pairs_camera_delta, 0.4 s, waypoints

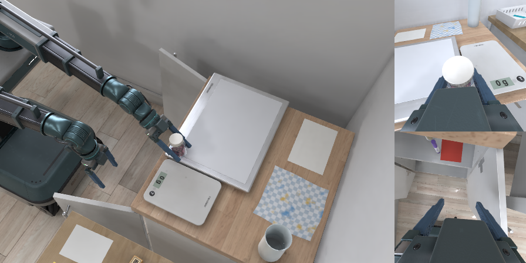R -315 151 1402, 22 59 77, -39 78 -49, 80. L -50 68 1343, 68 69 23, -56 70 -44, 53. Camera 1997, 3 -52 -85

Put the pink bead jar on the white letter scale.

R: position x=+0 y=+0 z=+0 | L: position x=+21 y=+81 z=-49 rotation rx=-0.1 ry=+2.0 rz=+3.3 grip=-10
